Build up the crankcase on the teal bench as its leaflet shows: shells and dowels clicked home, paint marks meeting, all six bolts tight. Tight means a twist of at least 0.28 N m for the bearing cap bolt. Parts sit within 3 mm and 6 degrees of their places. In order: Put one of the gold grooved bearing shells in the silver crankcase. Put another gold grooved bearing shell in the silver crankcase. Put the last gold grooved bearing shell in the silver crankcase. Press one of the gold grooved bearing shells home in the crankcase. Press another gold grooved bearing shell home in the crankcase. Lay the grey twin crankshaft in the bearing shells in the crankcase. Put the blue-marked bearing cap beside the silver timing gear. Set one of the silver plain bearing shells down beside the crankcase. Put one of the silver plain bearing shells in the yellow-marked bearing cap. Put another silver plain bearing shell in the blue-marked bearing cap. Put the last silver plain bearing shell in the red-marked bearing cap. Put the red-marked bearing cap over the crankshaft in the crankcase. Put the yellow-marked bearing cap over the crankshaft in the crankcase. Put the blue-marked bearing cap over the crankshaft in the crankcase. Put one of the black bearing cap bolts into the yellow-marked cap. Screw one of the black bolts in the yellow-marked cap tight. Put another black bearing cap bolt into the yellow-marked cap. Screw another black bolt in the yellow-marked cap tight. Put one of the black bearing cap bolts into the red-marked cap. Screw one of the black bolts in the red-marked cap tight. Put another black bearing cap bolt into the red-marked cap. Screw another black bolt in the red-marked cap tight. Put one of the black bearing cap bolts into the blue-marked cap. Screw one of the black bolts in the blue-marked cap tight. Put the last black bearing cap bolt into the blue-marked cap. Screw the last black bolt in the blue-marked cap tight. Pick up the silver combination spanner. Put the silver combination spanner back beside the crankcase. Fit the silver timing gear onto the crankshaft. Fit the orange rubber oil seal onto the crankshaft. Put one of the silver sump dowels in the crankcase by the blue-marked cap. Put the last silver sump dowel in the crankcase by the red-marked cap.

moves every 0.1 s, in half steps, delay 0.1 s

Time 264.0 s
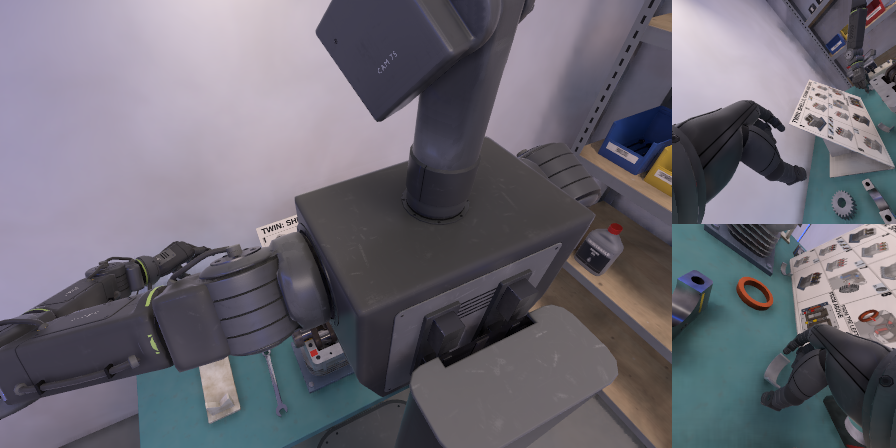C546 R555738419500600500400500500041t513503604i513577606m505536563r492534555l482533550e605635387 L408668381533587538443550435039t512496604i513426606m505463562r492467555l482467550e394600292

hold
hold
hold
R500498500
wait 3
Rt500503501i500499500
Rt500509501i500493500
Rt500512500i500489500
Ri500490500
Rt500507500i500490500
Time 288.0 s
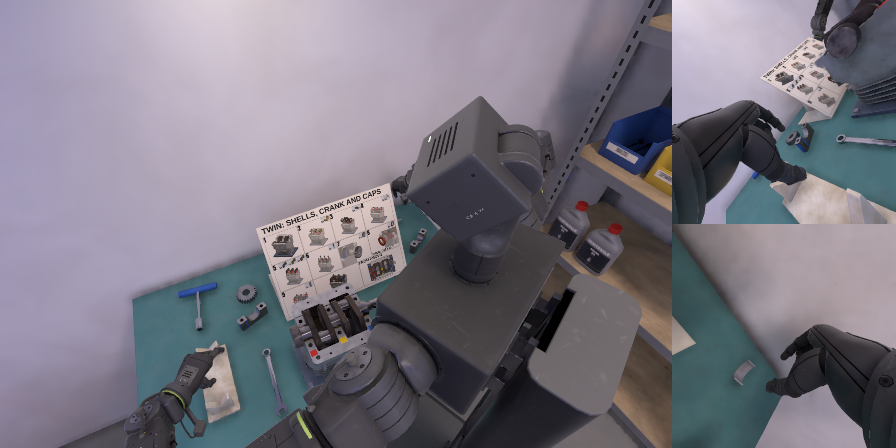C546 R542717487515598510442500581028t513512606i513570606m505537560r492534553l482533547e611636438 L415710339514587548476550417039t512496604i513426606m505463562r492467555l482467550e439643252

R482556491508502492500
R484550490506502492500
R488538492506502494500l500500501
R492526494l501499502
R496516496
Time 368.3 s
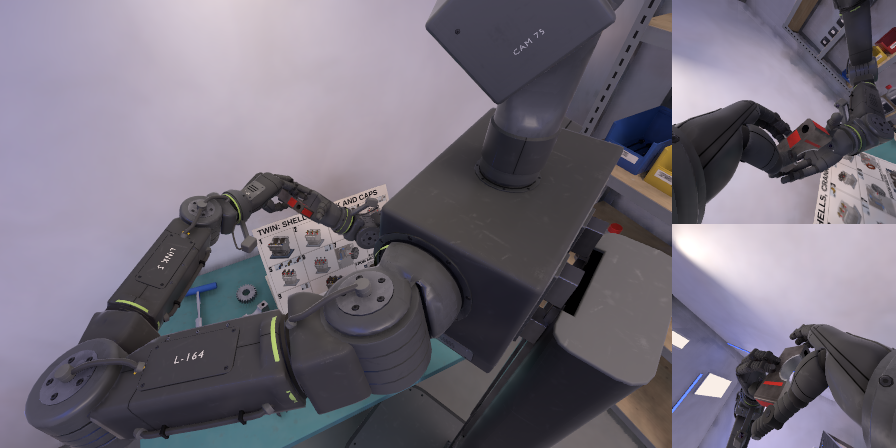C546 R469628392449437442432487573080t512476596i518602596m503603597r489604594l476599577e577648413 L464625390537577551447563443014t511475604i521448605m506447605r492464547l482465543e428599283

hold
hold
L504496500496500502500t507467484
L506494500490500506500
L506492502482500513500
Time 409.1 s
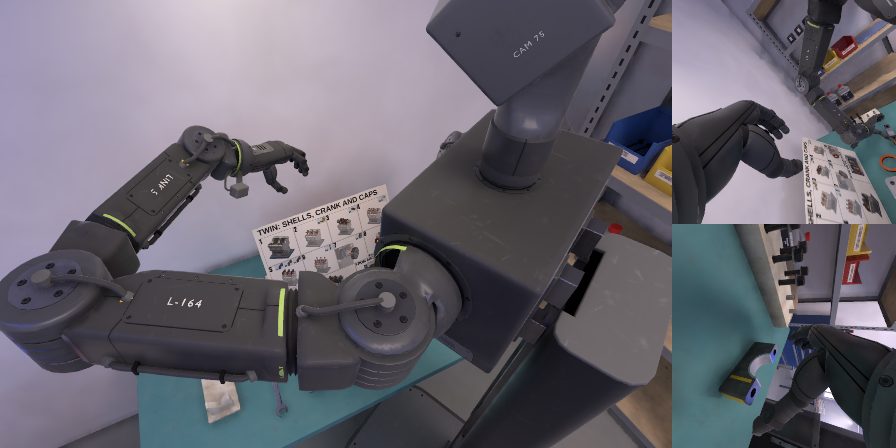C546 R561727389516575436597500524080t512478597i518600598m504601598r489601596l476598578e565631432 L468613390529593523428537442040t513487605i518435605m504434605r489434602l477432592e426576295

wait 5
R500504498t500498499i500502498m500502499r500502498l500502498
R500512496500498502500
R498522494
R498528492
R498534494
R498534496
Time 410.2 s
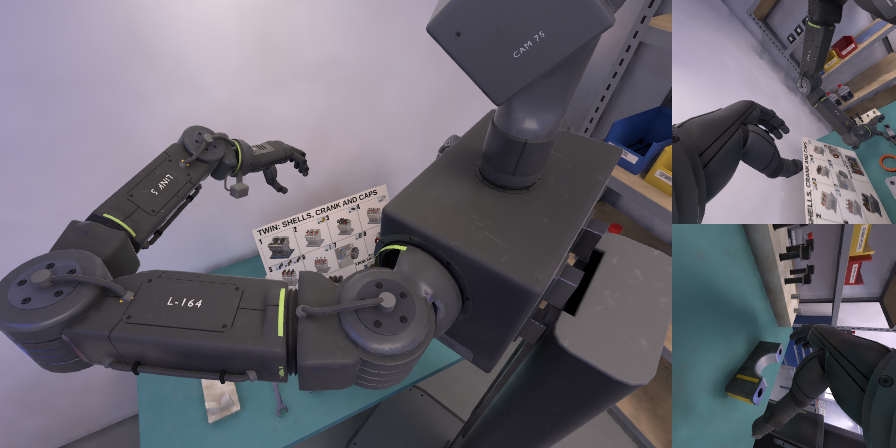C546 R561730389516575436597500524080t513477596i518602596m504603597r489603594l476599577e564633430 L469613390529593523428537442040t513487605i518435605m504434605r489434602l477432592e426576295

R500532496
R500528498
R502522498500498500500
R502516500
hold
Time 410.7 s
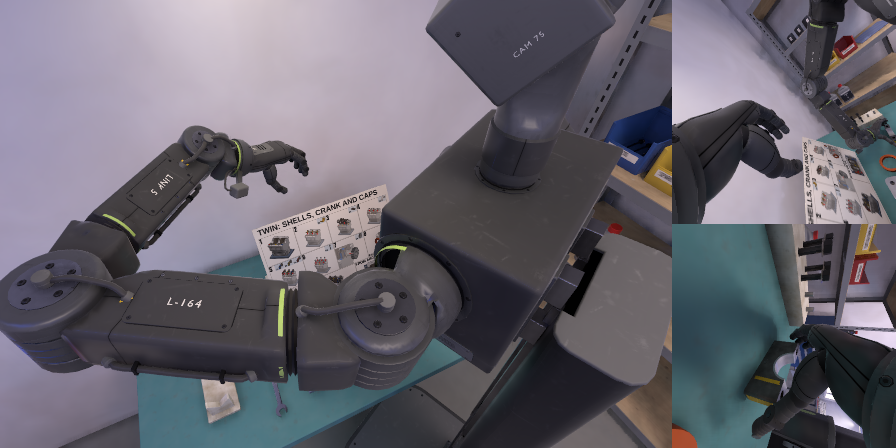C546 R560737388516575436597500525080t513477596i518602596m504603597r489603594l476599577e562638426 L468613390529593523428537442040t513487605i518435605m504434605r489434602l477432592e426576295

L502498498
hold
hold
Rt500505503i500496503m500494504r500495504l500495505
Rt500511507i500490507m500489507r500490507l500490508
Rt500511507i500489507m500488507r500488507l500489508
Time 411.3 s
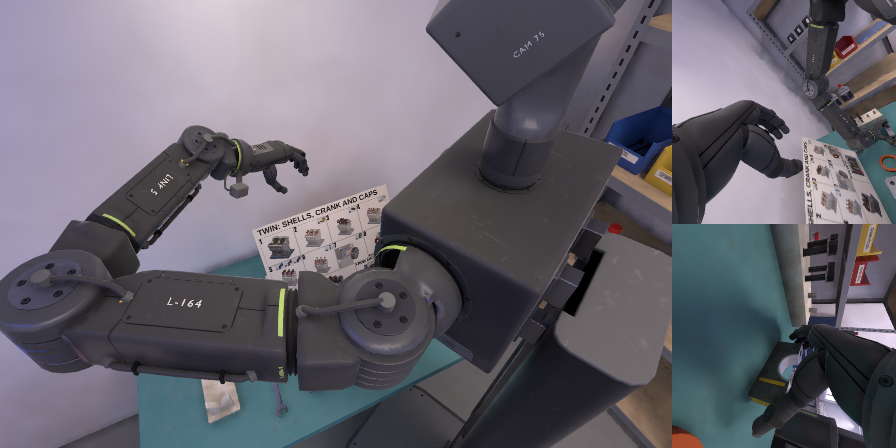C546 R560738388516575436597500525080t512479597i518600597m504600600r489601596l476596580e562639425 L468612390529593523428537442040t513487605i518435605m504434605r489434602l477432592e426576295

Ri500488506m500488504r500487505l500491506
Rt500510504i500496502m500499500r500494502l500498501
Rt500524505i500491502m500497499r501500500
Rt500539504i499485503m500494500r500498501
Rt500542502i499481503m500490501r500493502
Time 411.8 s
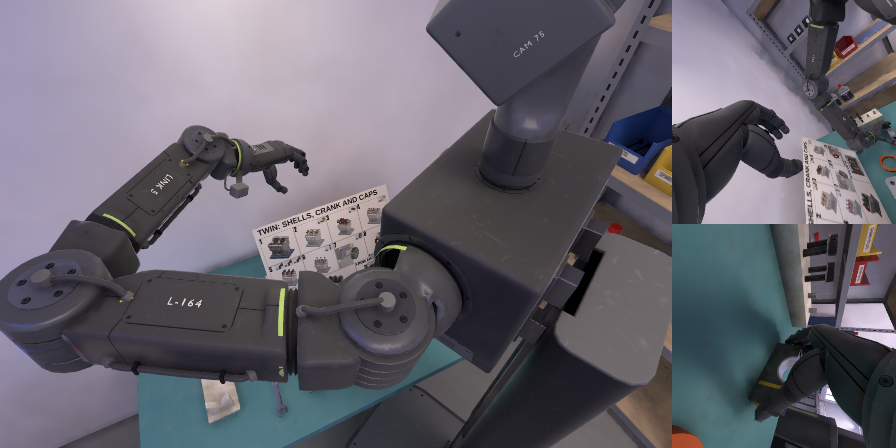C546 R560738388516575436597500525080t513490603i518592603m503592603r489592601l477584588e562639425 L468612390529593523428537442040t513487605i518435605m504434605r489434602l477432592e426576295

R502500498t501539502i499481504m500488502r500494502
hold
Rt500538501r501493502
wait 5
Rt500537501m501487501
hold
R502492498
R502472498 L502500498
R502446498500502500500
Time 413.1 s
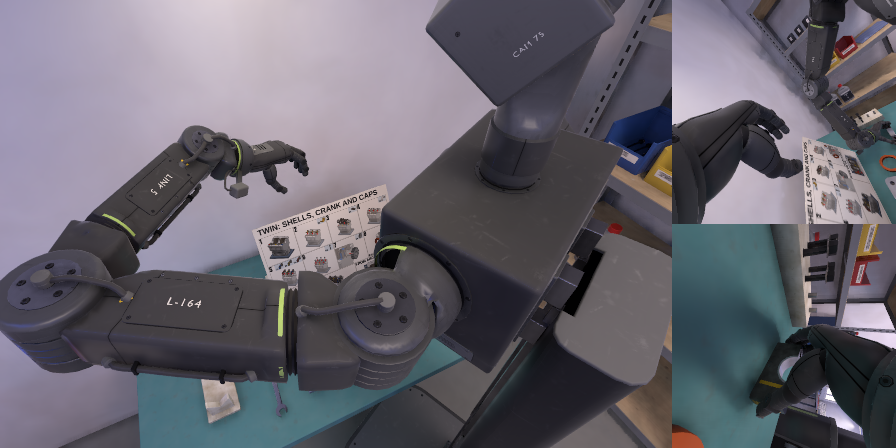C546 R560738388516575436597501525080t513491604i518592602m504592603r489592601l477585588e562638425 L468612390529593523428537442040t513487605i518435605m504434605r489434602l477432592e426576295

R498416498498506498500t498536501e518446552 L502502498
R494410492496516496500t500485498i500502500m499498501r500496500l500499501 L504504498
R490422484492526492500i500508499 L504504500
R502514500500496500500i501507499 L502498498
hold
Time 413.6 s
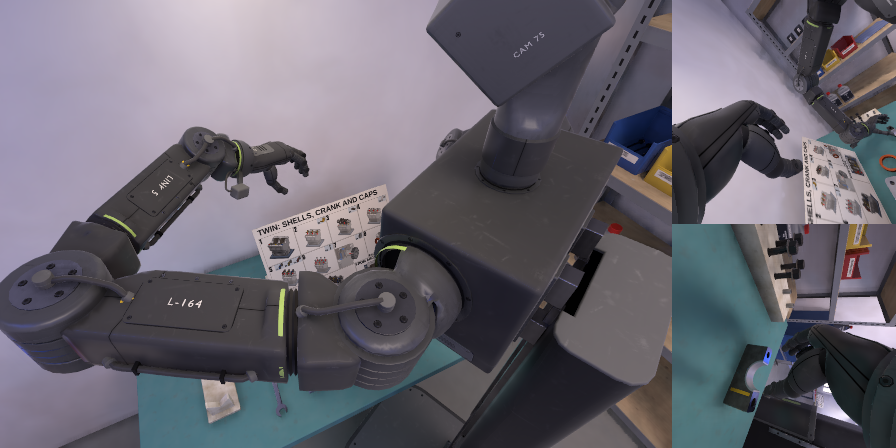C546 R560725388514575435598500521056t512512606i517579606m504582605r490584603l477584588e566630433 L469613390529593523428537442040t513487605i518435605m504434605r489434602l477432592e426576296

R506540506504486504500
hold
R502502498
hold
hold
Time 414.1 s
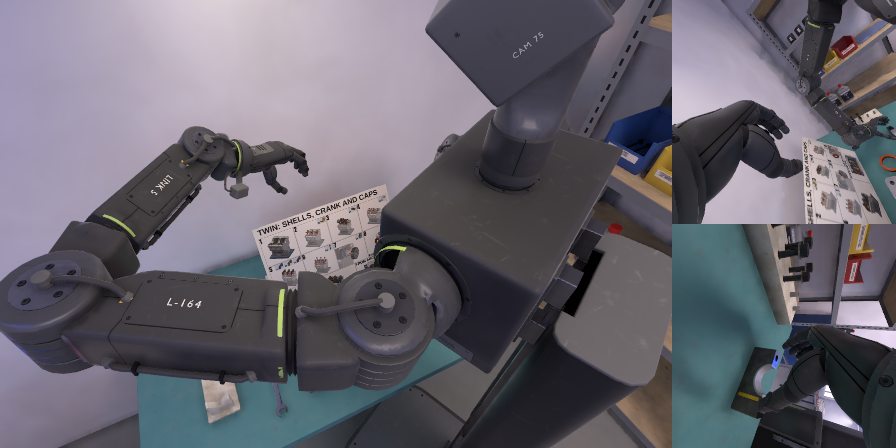C546 R560729388515575436597500524075t513496605i518583605m503583605r490584602l477584588e564633431 L468613390529593523428537442040t513487605i518435605m504434605r489434602l477432592e426576295

hold
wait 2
R502494498500498500500t500497500i500502500m500503500r500502500l500502499
R500488498502496502500t500492498i500508498m500508499r500508499l500506497
R498484492510486508500t500487495i500513495m500513496r500513496l500511493
R496486488516476512500t501485492i500515492m500516493r500513494l499513490
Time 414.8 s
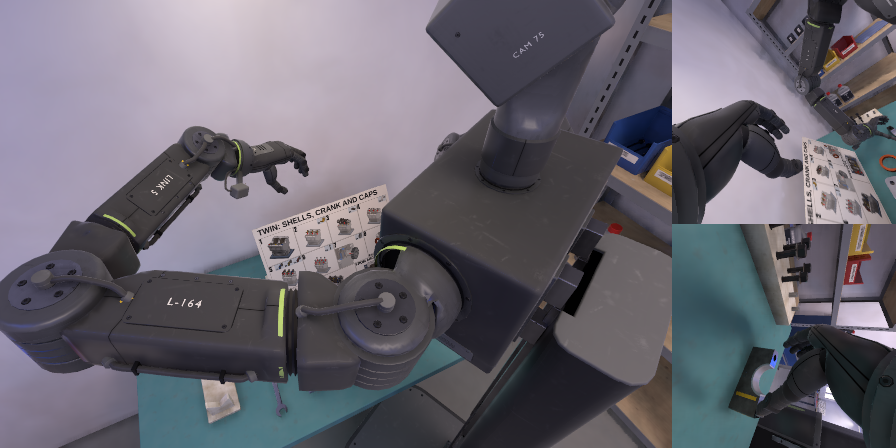C546 R560728388516576437597501525080t513490603i518588604m503588605r490589602l477587586e564632431 L469613390529593523428537442040t513487605i518435605m504434605r489434602l477432592e426576295

R492490484522470515500t500487492i500513492m500512493r500513492
R491494482524466515500t497492494m500508494r500508495l499506495
R491494482524466515500t499496497m500504497r500505497
R493496482524466515500l500503497
R495496482524466515500r500501499l500502498
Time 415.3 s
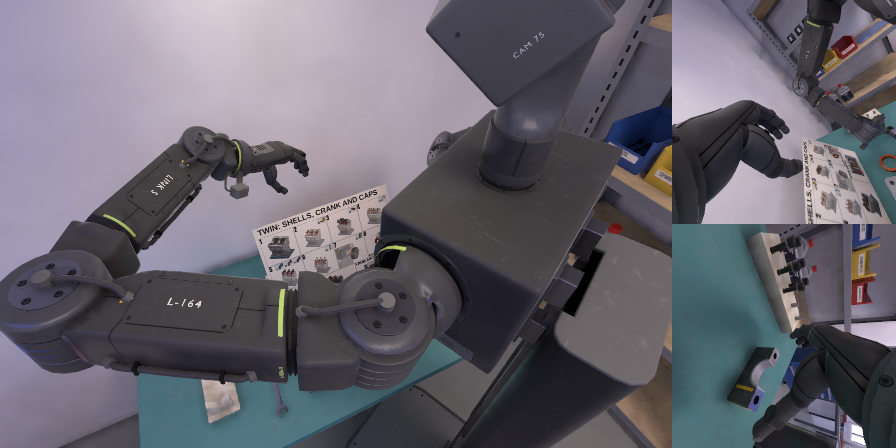C546 R558727386520586453589505546080t512475595i518604595m503604596r490604594l476599577e560631432 L468613390529593523428537442040t513487605i518435605m504434605r489434602l477432592e426576295

R495498482524466515500
R495502482524466515500e453512473
R495508482522468515500e445512470
R496520486516476512500
R498530492
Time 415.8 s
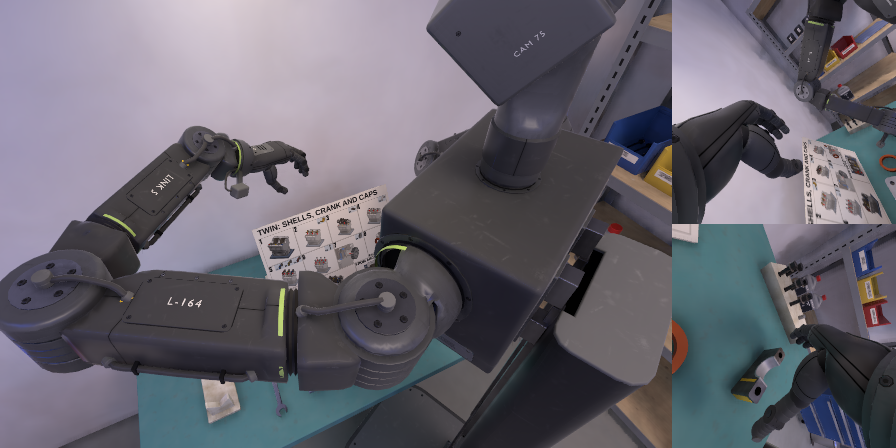C546 R557727383518595473574504567080t512475595i518604595m503604596r490605593l476601575e551633427 L469613390529593523428537442040t513487605i518435605m504434605r489434602l477432592e426576295

R500536498
R502538500
R502534498
R502530498
R502524498
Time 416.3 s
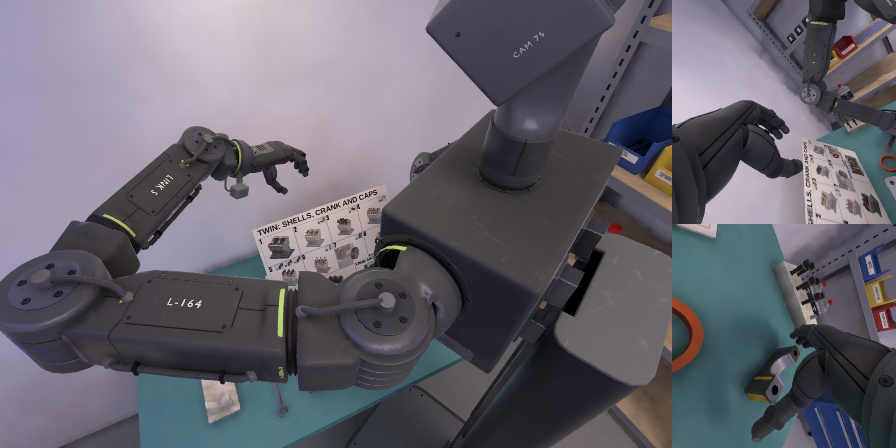C546 R557735382518595476572504569080t512475595i518604595m503604596r490605593l476601575e548637422 L469613390529593523428537442040t513487605i518435605m504434605r489434602l477432592e426576295

R502518500
hold
hold
hold
hold
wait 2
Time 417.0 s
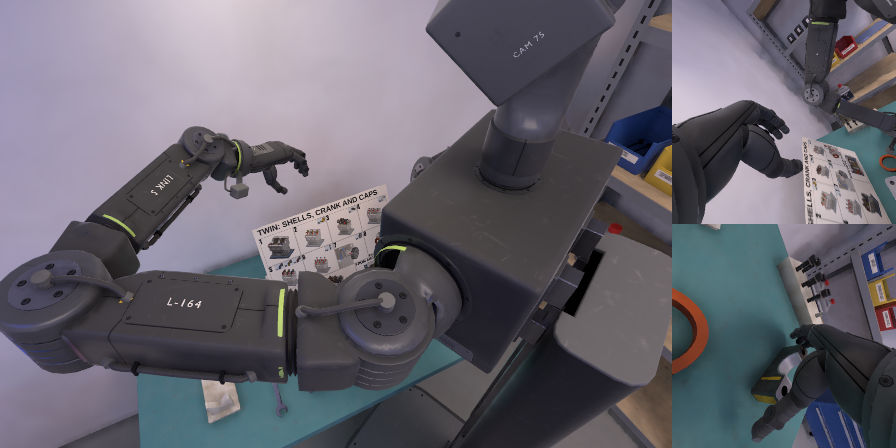C546 R557738382518596476572504569080t512475595i518604595m503604596r490605593l476601575e548639420 L468613390529593523428537442040t513487605i518435605m504434605r489434602l477432592e426576295

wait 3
Rt500504503i500494504m500495504r500495504l501495504
Rt500511506i500488507m500489507r500489507l501490508
Rt500511507i500487508m500488508r500487508l500489509
Rt500508505i500488506m500487505r500487505l500490507
R500500498t500504502i500489503m500500499r500493502l500491506
Rt500496498i500495502r500502499l500497502
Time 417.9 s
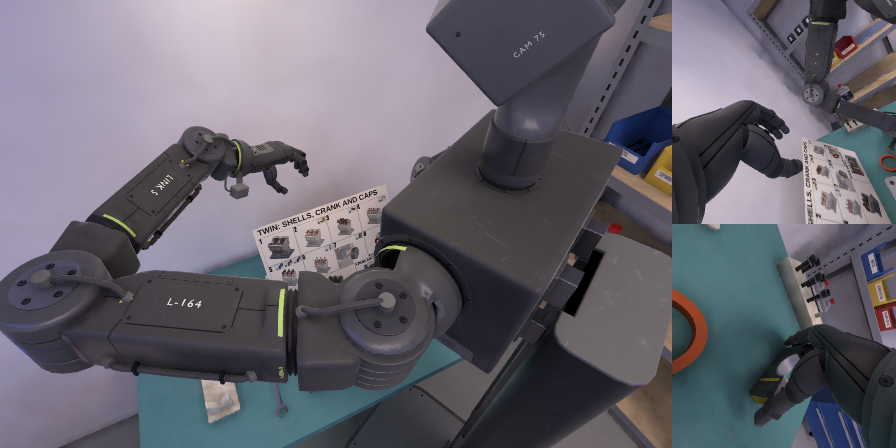C546 R557738383518596476572504569080t512484601i518589604m503594604r489591601l476587586e549639420 L469613390529593523428537442040t513487605i518435605m504434605r489434602l477432592e426576295

Rt500491494i500498501
Rt500501500i499495501m501498501r500502500l500499501
Rt500526507i499487502m500493503r500498501
Rt501541508i499481501m500489503r500496501
Rt502541503i500482500m500487502r500494502
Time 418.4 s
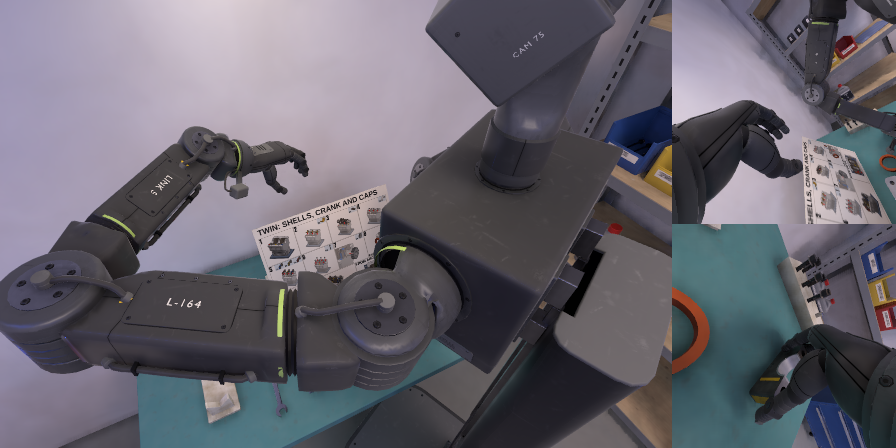C546 R557738382518596476572504569080t512486601i517579606m503595602r489594600l476584588e548639420 L468613390529593523428537442040t513487605i518435605m504434605r489434602l477432592e426576295

Rt501534501m501482502r501491503
Ri499495500m502480502r502489503
R504500502t499522501i499502500m503487502r502493502
R504498502t498512501i499508500m503490502r502495502
R504494502t497505501i499512499m503491502r502496501
